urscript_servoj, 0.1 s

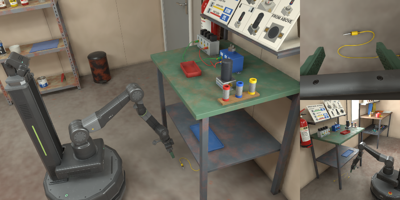R joints -15 75 77 -11 14 21, 649 82 197, 24 2 -97, -7 100 0, 94. Torso joints 10. Base. Camera 478 -1280 1570, 4 84 -54, 99 -12 -11
servoj([-0.2634, 1.3076, 1.3500, -0.1863, 0.2446, 0.3725])
rq_move(38)
set_torso([0.010])
set_base([0.000, 0.000, 0.0000])

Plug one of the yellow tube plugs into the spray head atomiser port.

servoj([-0.2758, 1.3375, 1.3023, -0.2075, 0.3229, 0.5316])
rq_move(55)
